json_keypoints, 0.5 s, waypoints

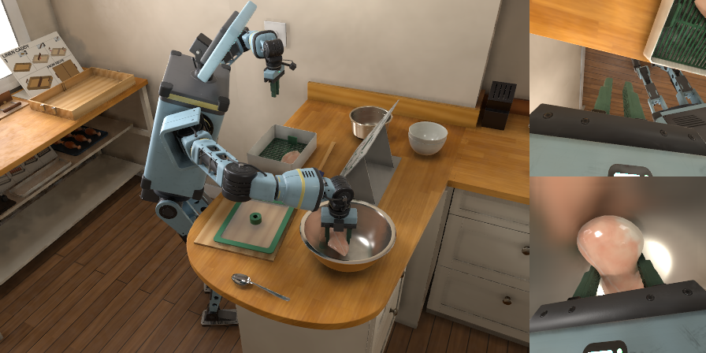R 508 -534 28, 0 1 -100, 98 -18 0, 55. L 359 252 190, 0 1 -100, -50 -86 0, 18. Base. Camera 275 -1629 1107, 0 81 -59, 100 -5 -6
{"right": {"points": [507.4, -535.0, 147.9, 470.9, -527.0, 27.8, 545.0, -540.5, 28.0]}, "left": {"points": [359.4, 251.2, 310.0, 349.4, 235.2, 190.0, 368.7, 268.4, 190.1]}, "base": [0.0, 0.0, 0.000]}

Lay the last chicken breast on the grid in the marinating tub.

{"right": {"points": [507.1, -535.2, 143.9, 453.7, -523.7, 23.6, 562.2, -543.9, 24.2]}, "left": {"points": [359.8, 251.4, 309.7, 349.3, 235.3, 189.7, 368.6, 268.6, 189.7]}, "base": [-0.3, 0.3, -0.001]}
